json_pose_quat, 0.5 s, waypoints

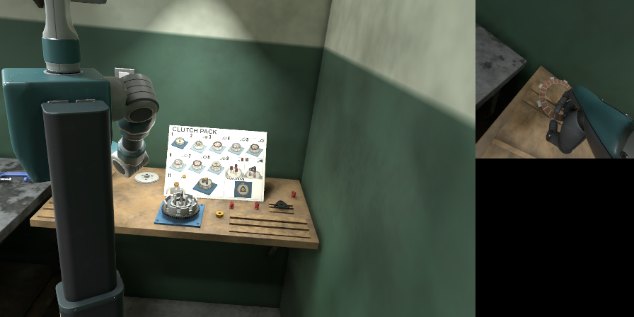R 674 -139 64, -1 -1 -100, 84 -54 0, 6, tips 17 31 107, 18 60 108, 6 44 65, -10 43 57, -22 41 52. Base. Camera -864 105 757, 78 -50 -38, -51 -86 9
{"arm": {"position": [0.674, -0.139, 0.064], "rotation": [0.004, 0.878, 0.478, -0.005], "gripper": 0.006, "thumb": [0.017, 0.031, 0.107], "index": [0.018, 0.060, 0.108], "middle": [0.006, 0.044, 0.065], "ring": [-0.010, 0.043, 0.057], "little": [-0.022, 0.041, 0.052]}, "base": [0.000, 0.000, 0.000]}

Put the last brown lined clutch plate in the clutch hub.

{"arm": {"position": [0.593, -0.151, 0.102], "rotation": [0.069, 0.863, 0.498, 0.038], "gripper": 0.000, "thumb": [0.018, 0.041, 0.102], "index": [0.020, 0.051, 0.104], "middle": [0.006, 0.045, 0.064], "ring": [-0.010, 0.043, 0.056]}}
